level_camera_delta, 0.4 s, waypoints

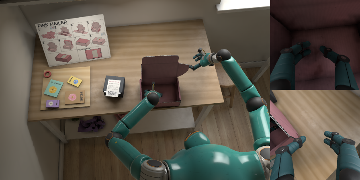R 313 1326 820, -49 80 34, 57 0 82, 49, tips 0 -34 146, 12 33 147, -12 32 147. L 72 1463 686, 5 84 55, 99 2 -12, 24, tips 0 21 145, 12 -20 147, -12 -19 144. Base. Camera 2286, -2 90 44, 100 3 0

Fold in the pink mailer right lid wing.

R498499503500500500501t500500500i500500500m500500500 L501516497498500498504t500500500i500499500m500493506 B500500500
